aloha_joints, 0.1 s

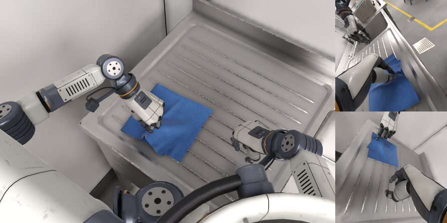R joints 76 127 -96 120 117 -43 -51, 243 -403 80, -1 -1 -100, 89 46 -2, 13, tips 15 27 124, 15 66 126, 6 43 74, -10 40 66, -21 39 59. L joints 73 -9 -82 54 105 -77 -73, 368 -168 48, -1 1 -100, 66 75 0, 0, tips 15 -41 126, 17 -54 126, 6 -44 66, -10 -41 59, -21 -40 53. Torso joints 626. Camera -58 -207 846, 51 -2 -86, -13 -99 -5
[1.270, -0.165, -1.429, 0.939, 1.835, -1.338, -1.277, 0.00, 0.015, -0.041, 0.126, 0.017, -0.054, 0.126, 0.006, -0.044, 0.066, -0.010, -0.041, 0.059, -0.021, -0.040, 0.053, 1.324, 2.211, -1.682, 2.096, 2.047, -0.751, -0.886, 0.13, 0.015, 0.027, 0.124, 0.015, 0.066, 0.126, 0.006, 0.043, 0.074, -0.010, 0.040, 0.066, -0.021, 0.039, 0.059, 0.626]

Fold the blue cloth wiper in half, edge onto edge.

[1.300, -0.144, -1.455, 0.952, 1.880, -1.334, -1.283, 0.00, 0.015, -0.052, 0.122, 0.018, -0.042, 0.122, 0.006, -0.045, 0.064, -0.010, -0.041, 0.058, -0.021, -0.041, 0.052, 1.229, 2.154, -1.632, 2.230, 1.891, -0.608, -0.633, 0.13, 0.015, 0.027, 0.124, 0.015, 0.066, 0.126, 0.006, 0.043, 0.075, -0.010, 0.040, 0.066, -0.021, 0.039, 0.059, 0.626]
